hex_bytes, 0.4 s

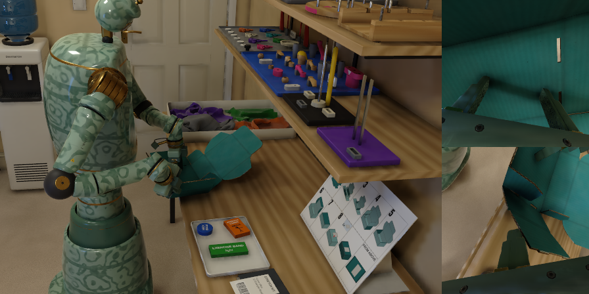R -118 857 1410, 30 76 58, 35 -65 67, 0. L -137 933 1683, 10 100 -1, 10 0 100, 80. Base. Camera 1689, 2 43 90, 100 -4 0

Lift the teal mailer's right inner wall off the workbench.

8B5A098366FDBD73EEFFF7F98047F680080080045C800800800
